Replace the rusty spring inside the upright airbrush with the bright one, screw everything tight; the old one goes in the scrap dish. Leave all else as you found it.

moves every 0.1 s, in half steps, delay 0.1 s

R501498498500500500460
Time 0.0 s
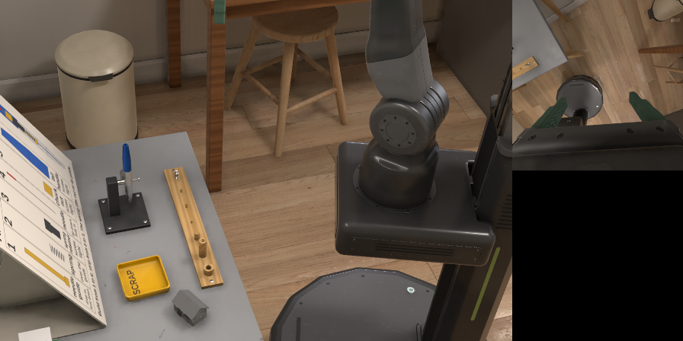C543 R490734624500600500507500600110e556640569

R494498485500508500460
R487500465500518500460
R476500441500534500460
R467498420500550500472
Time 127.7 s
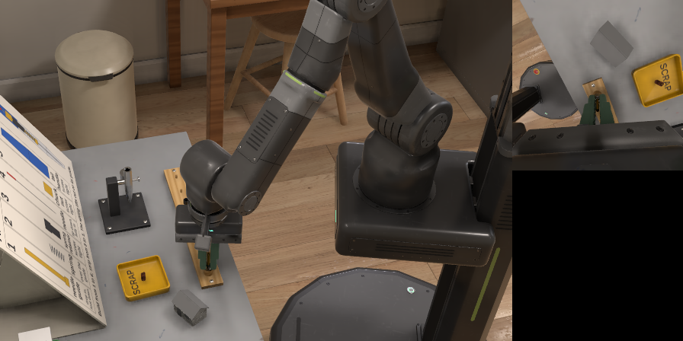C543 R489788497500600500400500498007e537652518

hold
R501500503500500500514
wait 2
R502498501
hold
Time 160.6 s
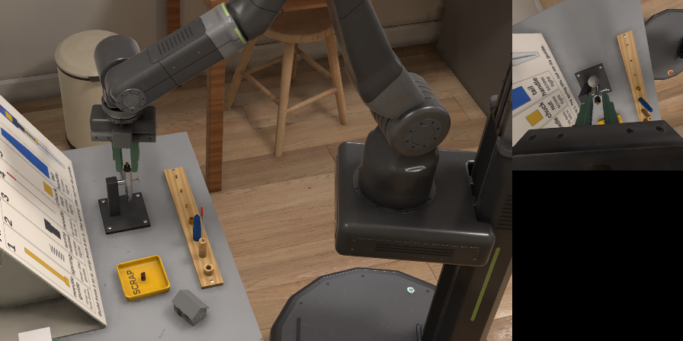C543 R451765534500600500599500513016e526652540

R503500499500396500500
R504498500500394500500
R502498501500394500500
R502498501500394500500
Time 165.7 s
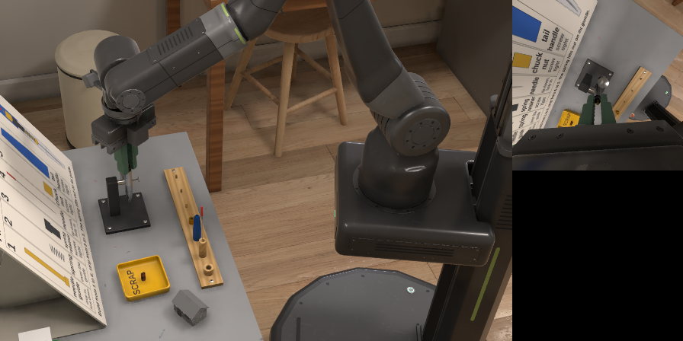C543 R451765534500600500572500570010e526652539

R502498501500612500500
R502498501500612500500
R504498502500612500500
R504498502500612500500
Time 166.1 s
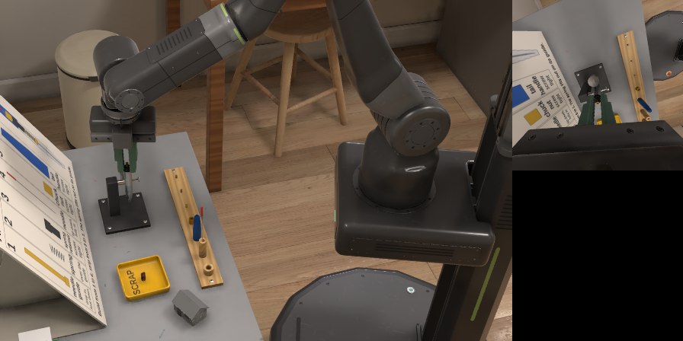C543 R451765534500600500600500495010e526652539

R504498502500614500500
R504498502500606500500
R502498501500566500500
R503498499500526500500
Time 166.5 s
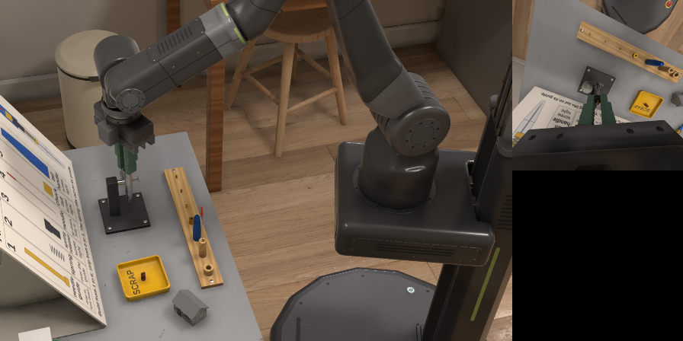C543 R451765534500600500565500424010e526652540

hold
hold
R502498501500500500515
R502498501500500500511
hold
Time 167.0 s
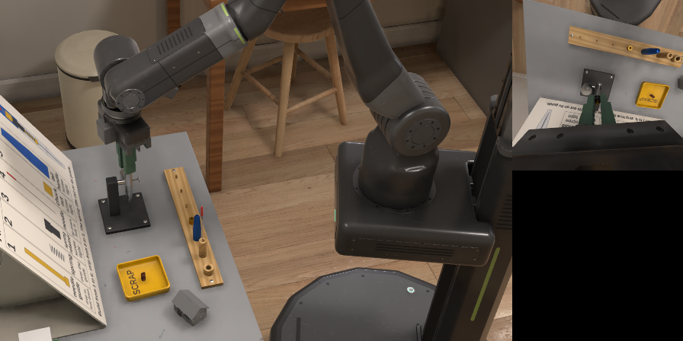C543 R451765534500600500556500417009e526652540

hold
hold
hold
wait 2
R502490501500492500500
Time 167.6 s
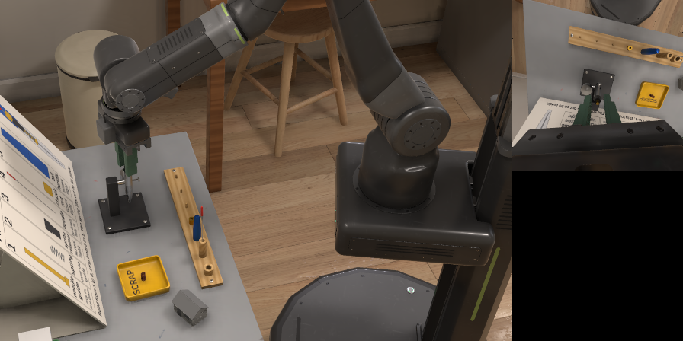C543 R451765534500600500556500417020e526652540

R503478499500484500500
R503472499500480500500
R504470500500478500500
R513472493500470500500
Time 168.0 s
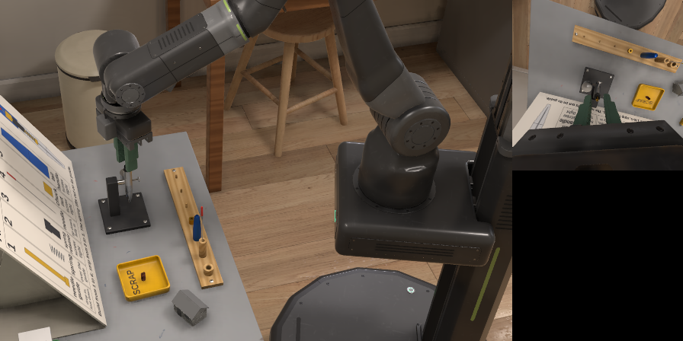C543 R451761534500600500563500423020e528651540

R529474481500460500500
R549478465500440500500
R563482452500420500500
R573488447500406500500
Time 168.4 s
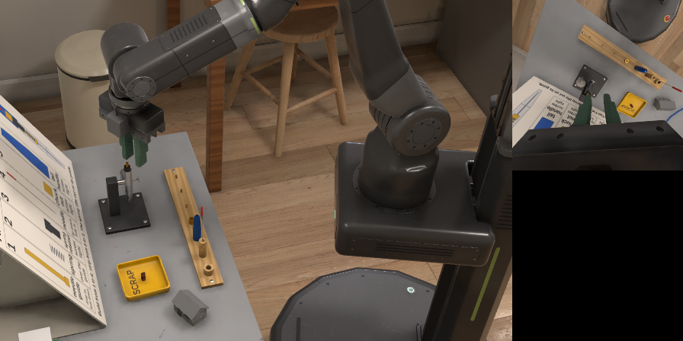C543 R456756530500600500584500446020e534647540

R576494446498402499500
R573496447498400499500
R573500447500402500500
R568504451500410500500
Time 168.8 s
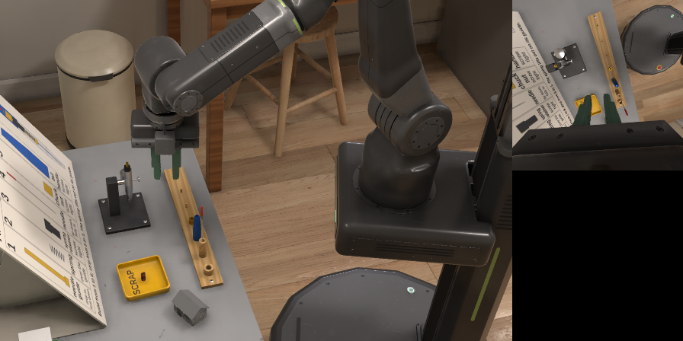C543 R472754518500600500599500515020e546643538

R561506456498422499500
R545512468499442497500
R530518478501458498500
R516526488500466500500
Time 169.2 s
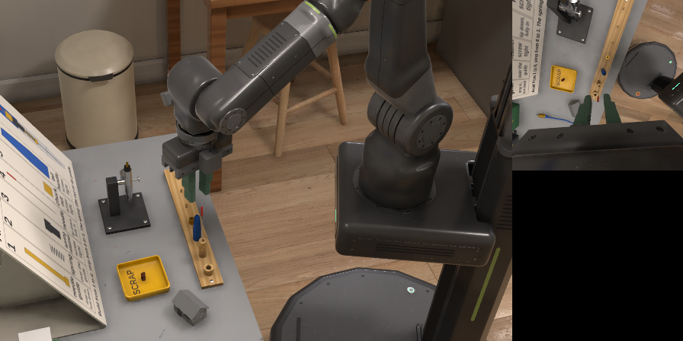C543 R485756508500600500574500567020e553641537

R506532497498470499500
R501530503498476499500
R501524503500484500500
R502512501500492500500
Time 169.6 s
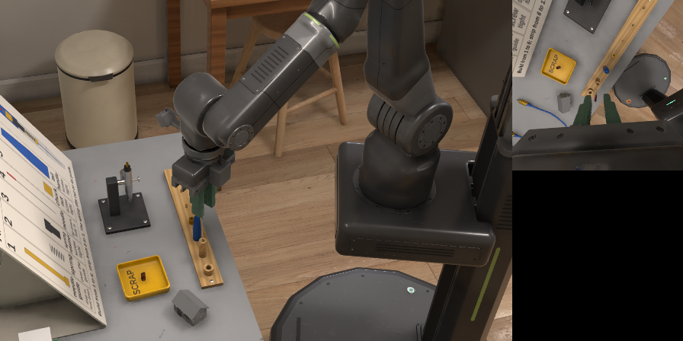C543 R487762507500600500557500582020e550642534

hold
hold
R501498503
hold
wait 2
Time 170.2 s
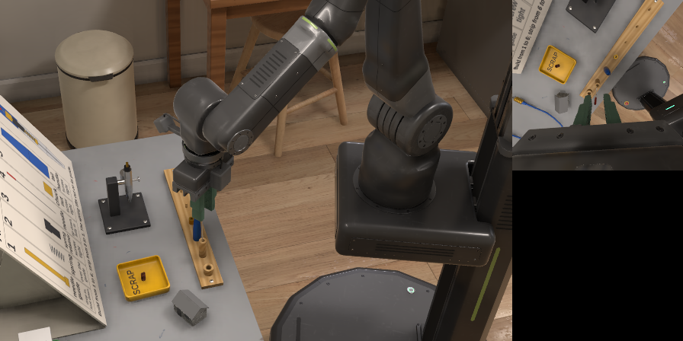C543 R487764507500600500554500584020e550643534

R499500502
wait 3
R502498501500498500480
hold
hold
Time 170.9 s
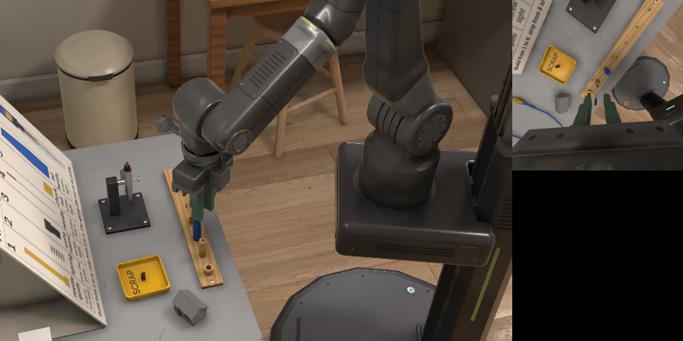C543 R486764507500600500554500584020e549643533

hold
hold
hold
hold
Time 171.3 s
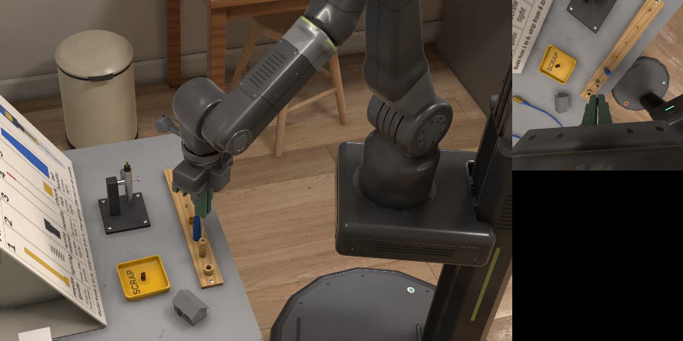C543 R486764507500600500554500584002e549643533

hold
R501476503
R501452503
R502440501
R501438503
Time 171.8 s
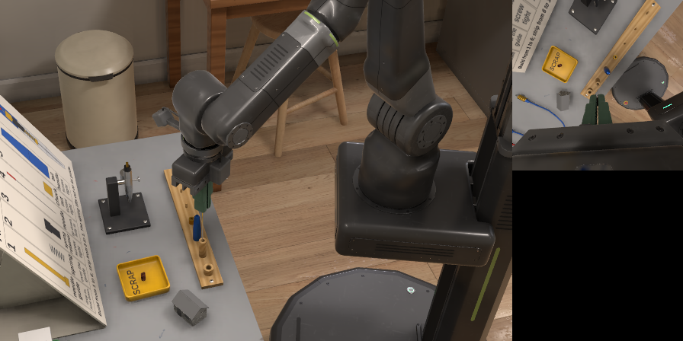C543 R486759507500600500554500584002e552642536

R490432510500492500500
R478430520500484500500
R458432534500476500500
R442436548500470500500
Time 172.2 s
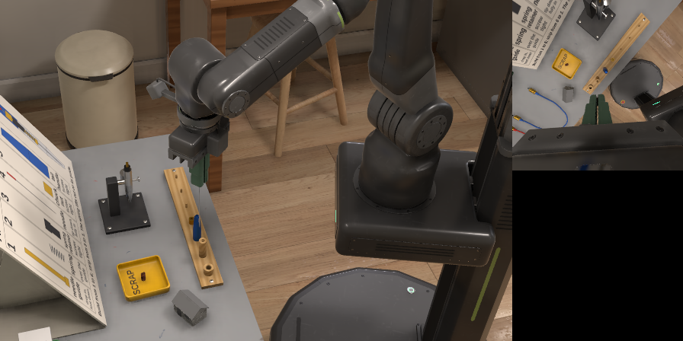C543 R484745509500600500549500587002e557640540

R431444555500466500500
R424452559502466501500
R423460560502466501500
R427466558500468500500
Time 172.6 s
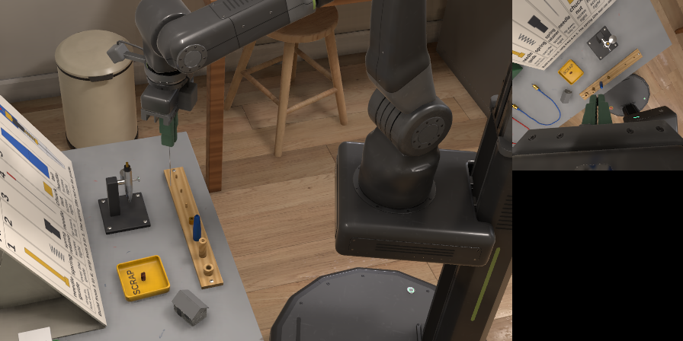C543 R470733520500600500527500596002e553640543

R434476553500474500500
R444486544502478501500
R458496534502484501500
R473506524500490500500
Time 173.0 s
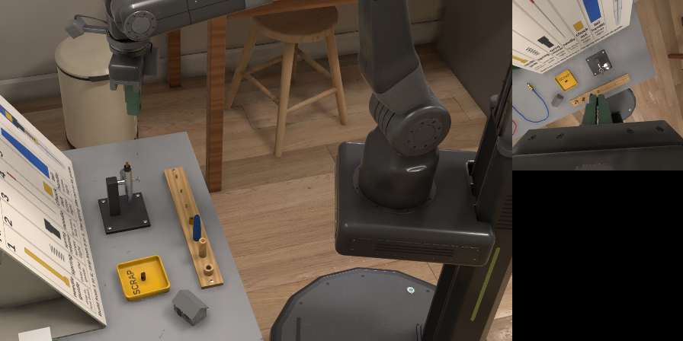C543 R455727531501600500506500600002e543643543

R487514511
R498518504501498503500
hold
R504502502
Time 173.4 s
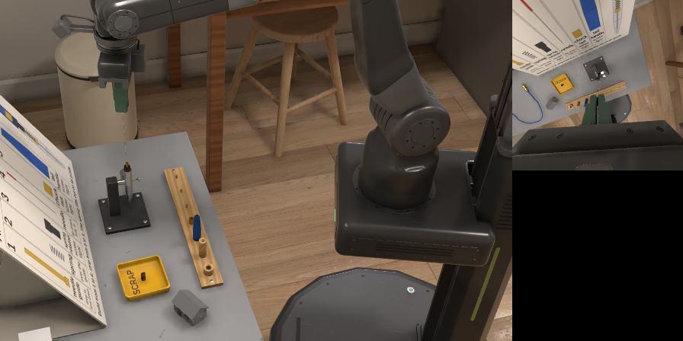C543 R451730534500600500501500600002e539645544

R502500501
hold
hold
hold
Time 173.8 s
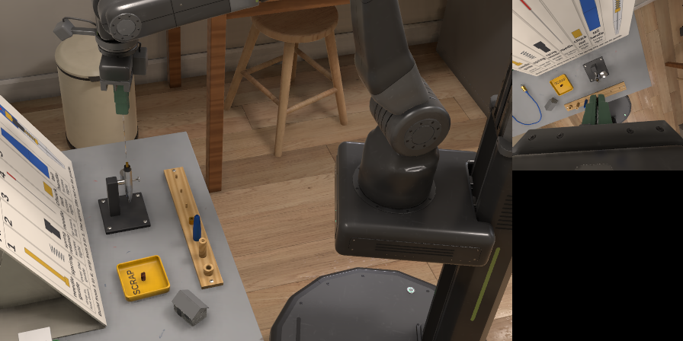C543 R451731534500600500501500600002e539645544

hold
R503498499
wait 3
R504502502
R504508502
R502508501
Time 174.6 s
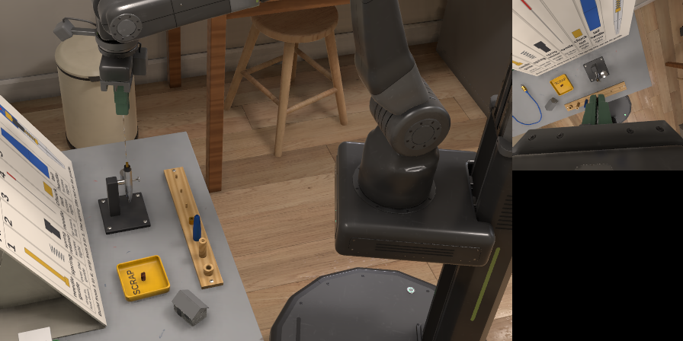C543 R451731534500600500501500600002e539645544

R502506501
R503504499
R503504499
R502504501
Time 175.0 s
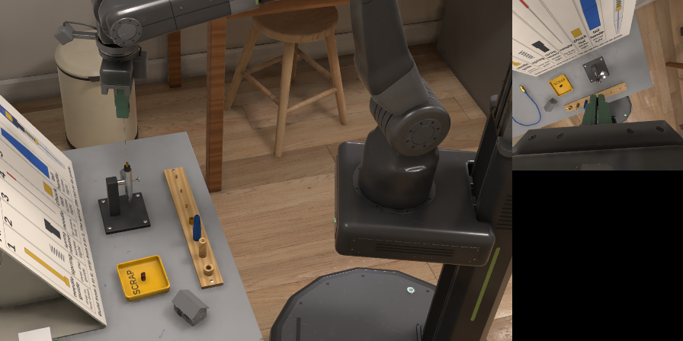C543 R451733534500600500501500600002e539645543

R504504502
hold
hold
hold
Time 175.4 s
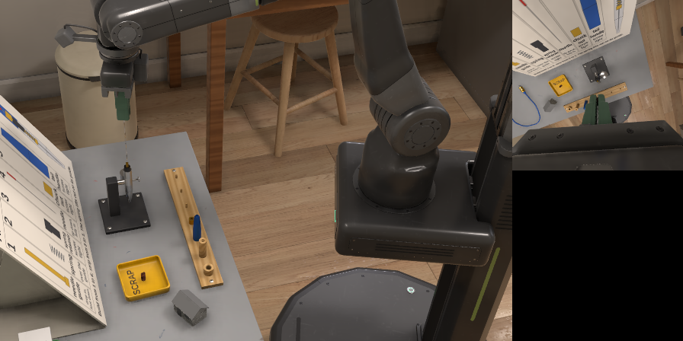C543 R451734534500600500501500600002e538645543

R502516501
R502534501
R500542500
R502540501
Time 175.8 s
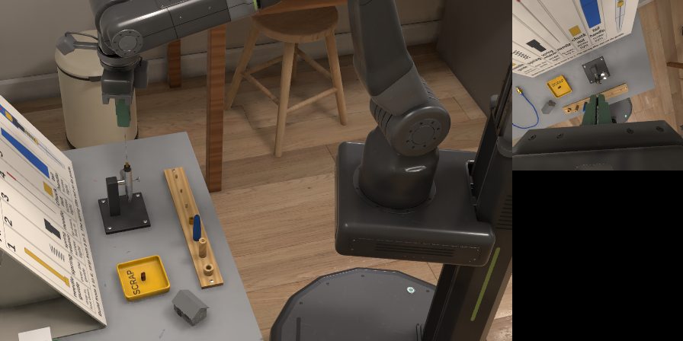C543 R451739534500600500501500600002e537646543

R502540501
R502542501
R502540501
R504540502
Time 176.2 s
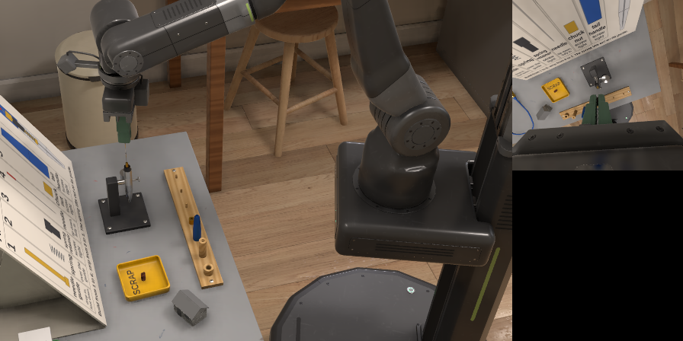C543 R451748534500600500501500600002e534647542

R504536502
R502530501
R502522501
R502514501
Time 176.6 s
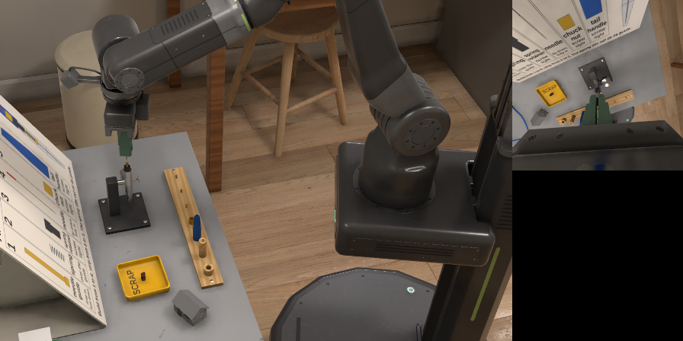C543 R451755534500600500501500600002e531649541

R503508499
R503506499
hold
hold
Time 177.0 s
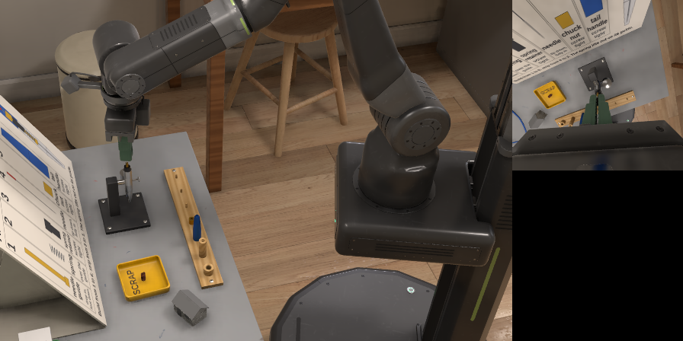C543 R451758534500600500501500600002e530650541

hold
R502498501498500499518
hold
R502498501500500500500
hold
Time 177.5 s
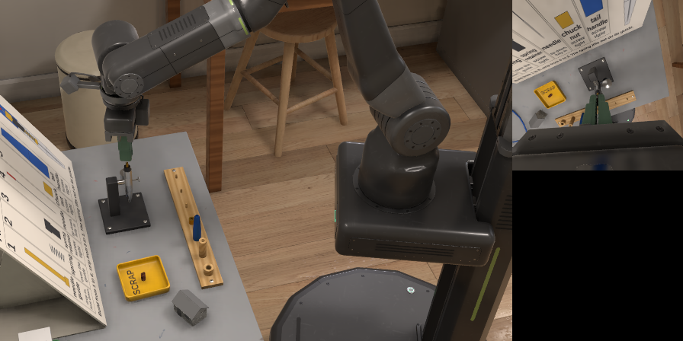C543 R451758534500600500501500600002e529650541

hold
hold
hold
hold
R504486502
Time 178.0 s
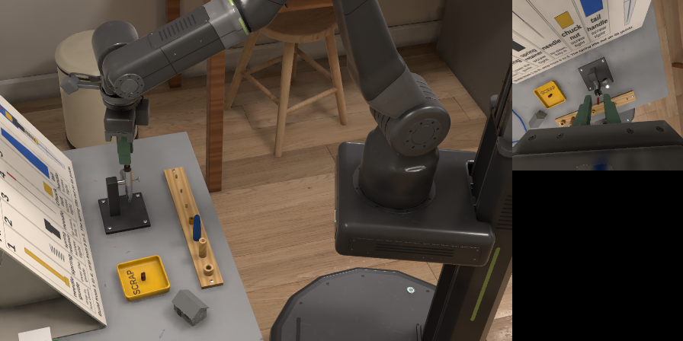C543 R451758534500600500501500600020e529650541

R504474502
R502468501
R504470500500498500500
R515476497500490500500
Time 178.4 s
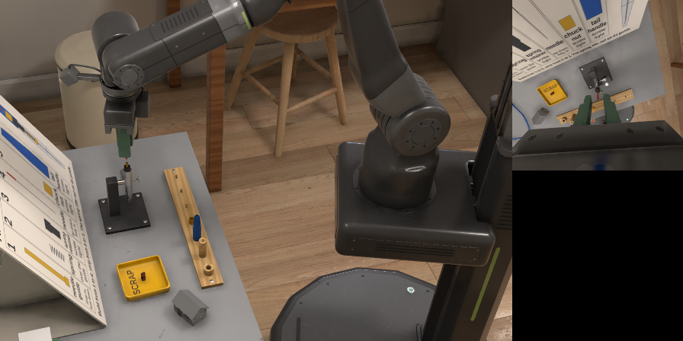C543 R451753534500600500501500600020e531649541

R531486494500478500500
R552506488500458500500
R570526484500438500500
R578544484500420500500
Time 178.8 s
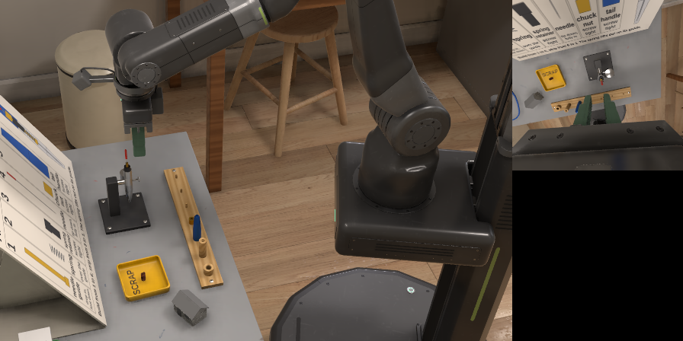C543 R459752532500600500478500598020e537646542

R578558484500408500500
R570572486500402500500
R557580488500402500500
R544588490500406500500
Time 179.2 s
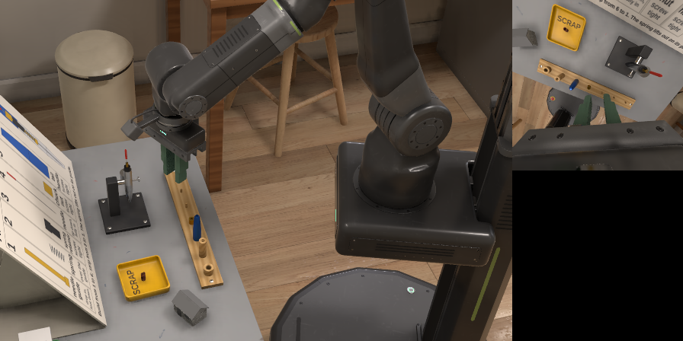C543 R474766528500600500421500561020e542644540

R533590493500414500500
R520582497500430500500
R510568499500448500500
R506554501500472500500
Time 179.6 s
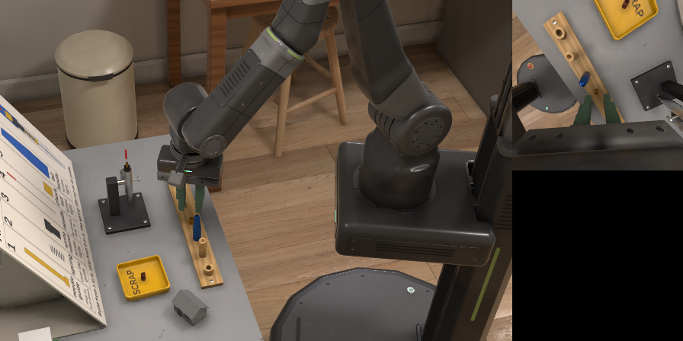C543 R480784527500600500400500508020e534649534

R504540502
R502522501
R502506501498500499500
hold
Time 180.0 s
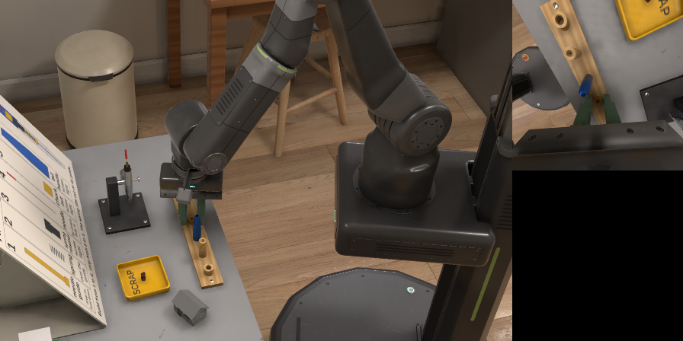C543 R480792527500600500400500500020e527653531

R502498501500500500500
hold
hold
hold
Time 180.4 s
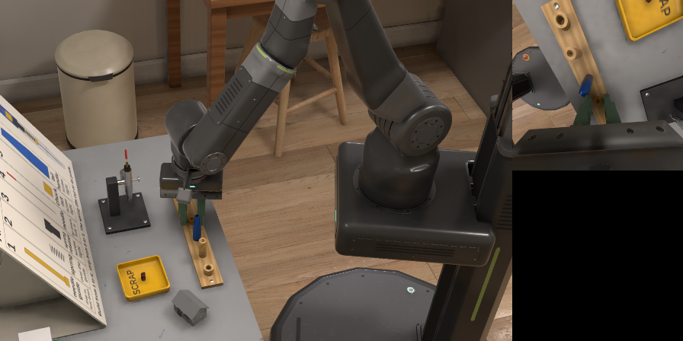C543 R480792527500600500400500500020e527653531

R499498502500500500480
hold
hold
hold
hold
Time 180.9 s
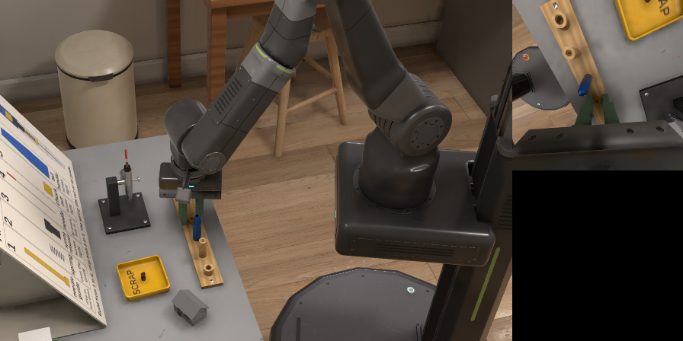C543 R480792527500600500400500500010e527653531

hold
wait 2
R502480501
R502460501499496502500
R499442502499478502500
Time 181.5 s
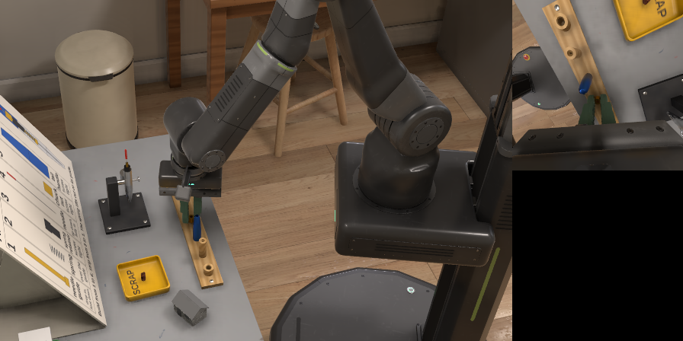C543 R480789527500600500400500499010e528652532

R492430502500456500500
R476416507501432498500
R462408511501414498500
R451412514500404500500
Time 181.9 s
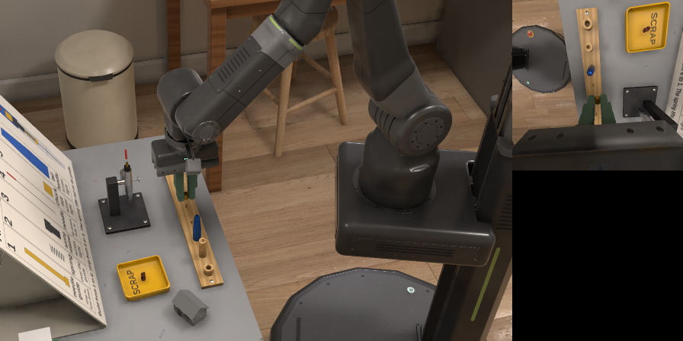C543 R476773528500600500408500461010e537647537

R444418515500400500500
R437426515500402500500
R431432517500408500500
R436446517500422500500
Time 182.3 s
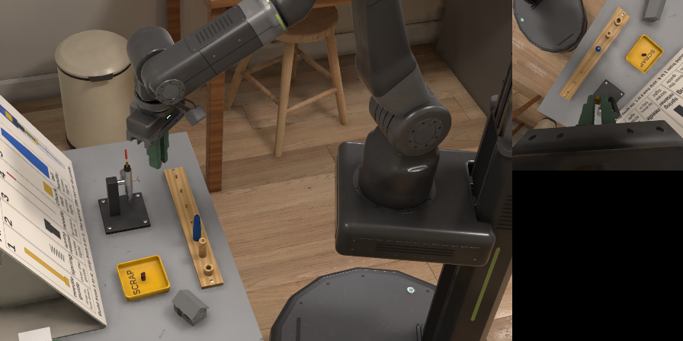C543 R464756531500600500457500410010e540645541

R444460515500438500500
R457478511499456502500
R468494508499472502500
R484508505500484500500
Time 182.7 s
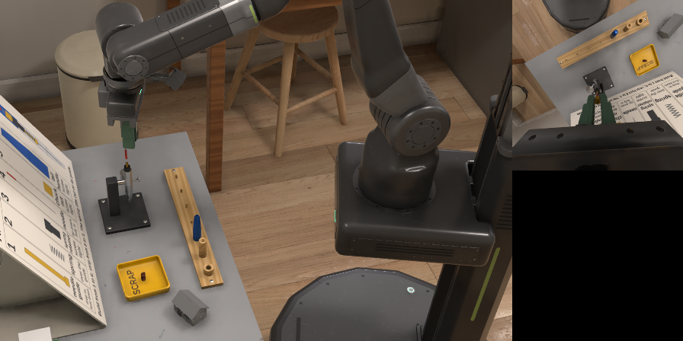C543 R452749533500600500497500400010e534647542

R496516503
R502512501
R504504502499500502500
hold
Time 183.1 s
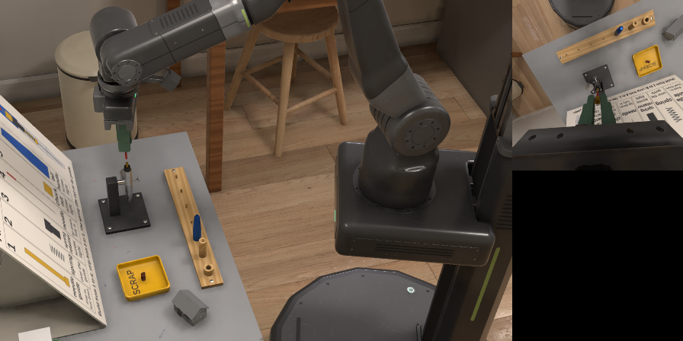C543 R451751534501600500502500400010e532648541

R502498501
hold
R502508501
R502520501
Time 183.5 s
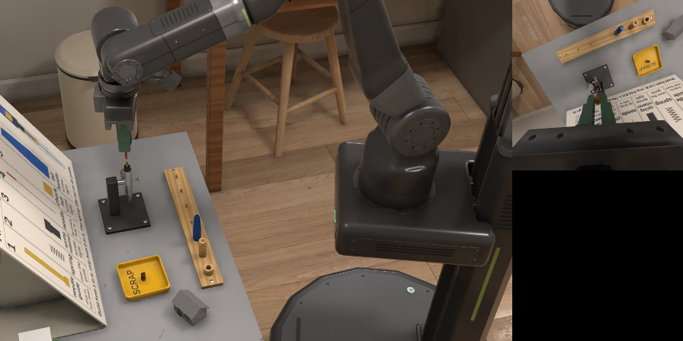C543 R451751534500600500502500400010e532648542

R502524501
R504524500
R504522500
R502520501
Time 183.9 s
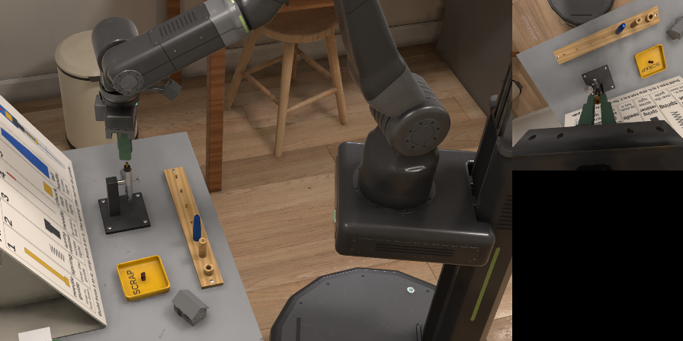C543 R451757534500600500502500400010e530650541

R502514501
R502508501
R502504501
R502506501
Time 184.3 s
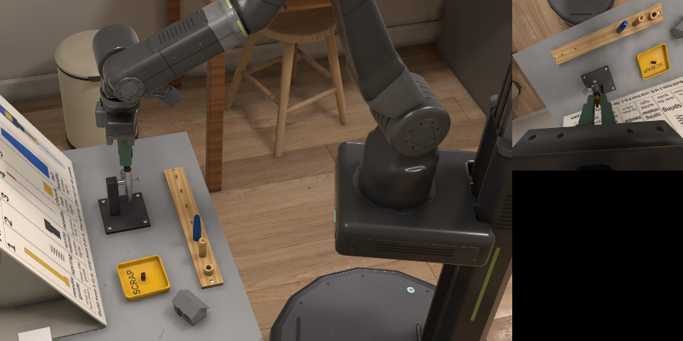C543 R451760534500600500502500400010e528650540

hold
R502504501
hold
hold
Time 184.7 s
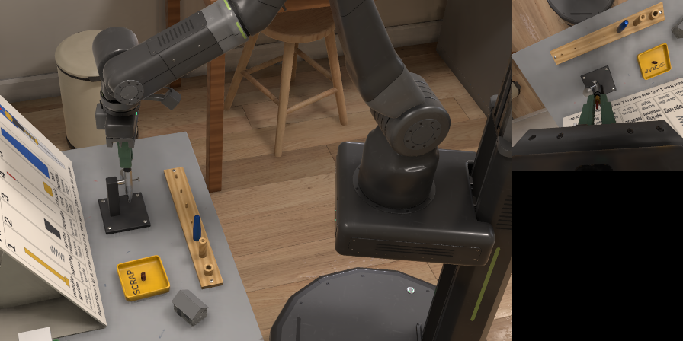C543 R451761534500600500502500400010e528651540

hold
R504500502
R504502502
R502504501
hold
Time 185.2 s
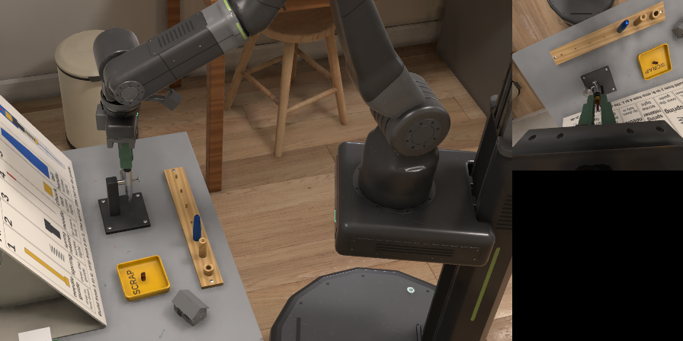C543 R451762534500600500502500400010e527651540

R502500501
hold
hold
R502500501500546500500
R502500501500592500500
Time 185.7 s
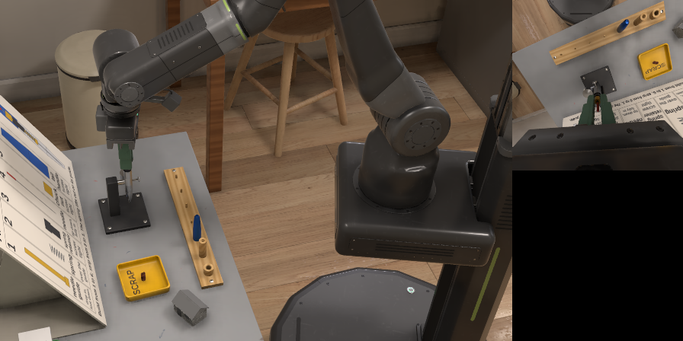C543 R451762534500600500498500400010e527651540

R502500501500610500500
R502500501500612500500
R502500501500612500500
R502500501500612500500
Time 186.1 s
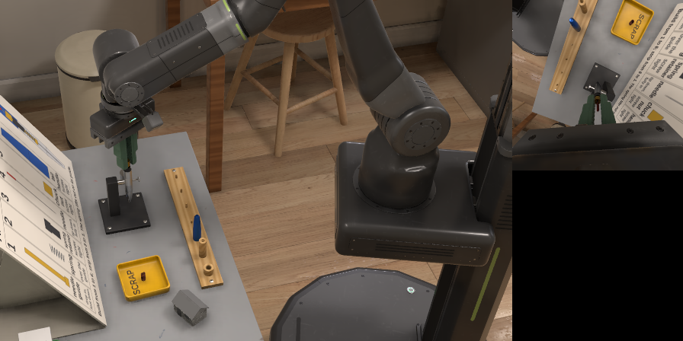C543 R451762534500600500426500433010e527651540

R502500501500612500500
R502500501500610500500
R502500501500610500500
R502500501500612500500
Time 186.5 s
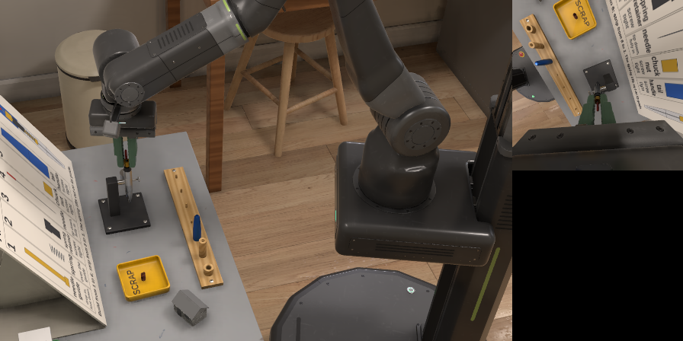C543 R451762534500600500400500509010e527651540

R503500499500612500500
R503500499500612500500
R503500499500612500500
R503500499500612500500
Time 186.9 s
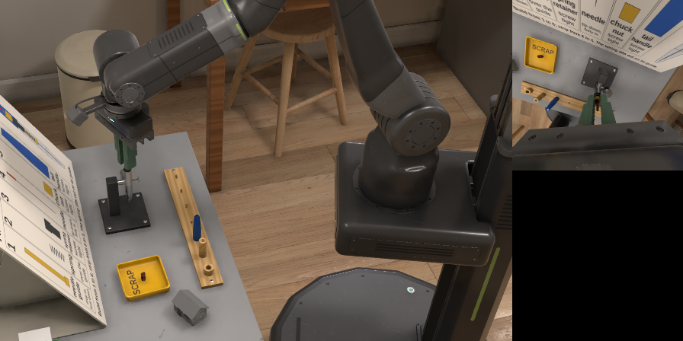C543 R451762534500600500440500580010e527651540

R502500501500612500500
R502500501500612500500
R502500501500612500500
R502500501500612500500
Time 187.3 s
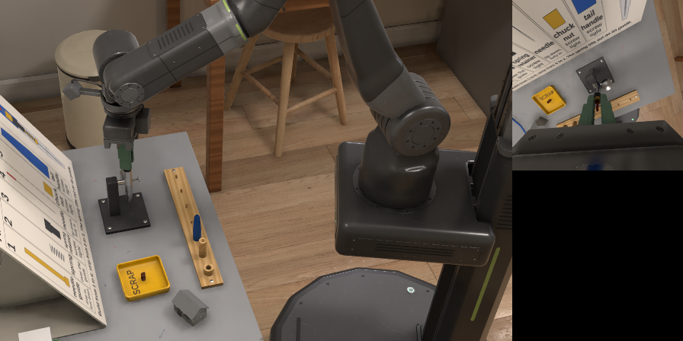C543 R451762534500600500519500598010e527651540

R502500501500612500500
R502500501500612500500
R502500501500612500500
R502500501500612500500
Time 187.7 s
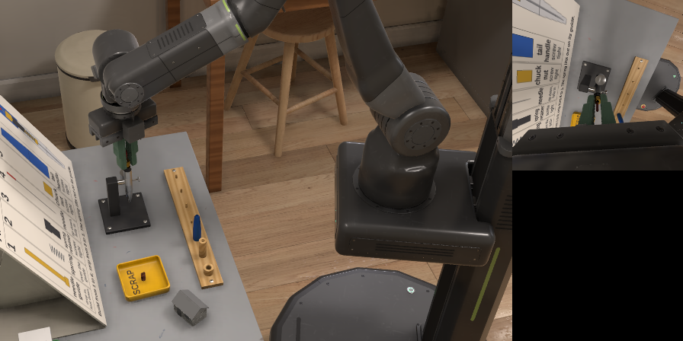C543 R451762534500600500585500552010e527651540

R502500501500612500500
R502500501500612500500
R502500501502612501500
R502500501502604501515
